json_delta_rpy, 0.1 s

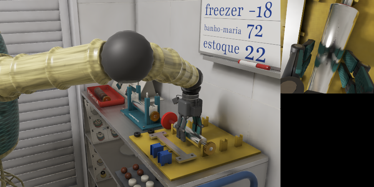R 763 -399 54, 0 0 -100, 100 -10 0, 62. Base. Camera 88 -1170 546, 48 82 -30, 86 -51 -2

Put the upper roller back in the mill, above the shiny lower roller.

{"arm": {"grip": 0.28}}
